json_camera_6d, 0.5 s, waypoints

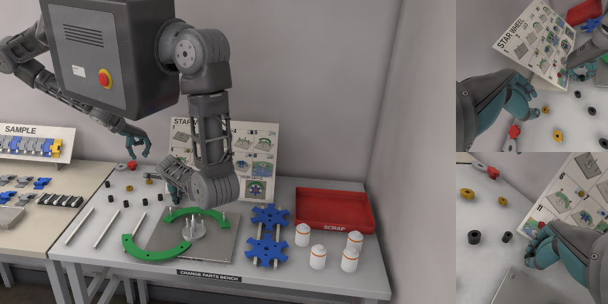R -193 175 1471, 0 88 48, 14 -47 87, 13, tips 15 32 125, 24 58 126, 6 60 126, -10 40 66. L -340 10 1497, 1 88 47, -84 27 -48, 25, tips 15 -27 124, 24 -67 126, 7 -67 125, -10 -40 66. Base. Camera 860, 0 -88 -48
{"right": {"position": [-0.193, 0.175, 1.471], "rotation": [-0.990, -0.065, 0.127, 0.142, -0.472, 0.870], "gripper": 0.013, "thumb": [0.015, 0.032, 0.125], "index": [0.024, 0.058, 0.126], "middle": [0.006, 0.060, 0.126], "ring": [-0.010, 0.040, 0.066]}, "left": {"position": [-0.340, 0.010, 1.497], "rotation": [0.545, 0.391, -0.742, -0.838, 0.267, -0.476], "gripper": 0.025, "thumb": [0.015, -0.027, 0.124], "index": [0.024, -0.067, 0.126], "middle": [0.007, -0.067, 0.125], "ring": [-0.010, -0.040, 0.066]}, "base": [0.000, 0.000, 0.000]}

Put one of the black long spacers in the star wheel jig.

{"right": {"position": [-0.193, 0.165, 1.464], "rotation": [-0.990, -0.065, 0.127, 0.143, -0.471, 0.870], "gripper": 0.000, "thumb": [0.016, 0.044, 0.122], "index": [0.023, 0.053, 0.124], "middle": [0.006, 0.056, 0.123], "ring": [-0.010, 0.040, 0.063]}, "left": {"position": [-0.340, 0.010, 1.497], "rotation": [0.545, 0.391, -0.742, -0.838, 0.267, -0.476], "gripper": 0.025, "thumb": [0.015, -0.027, 0.124], "index": [0.024, -0.067, 0.126], "middle": [0.007, -0.068, 0.125], "ring": [-0.010, -0.040, 0.065]}, "base": [0.000, 0.000, 0.000]}
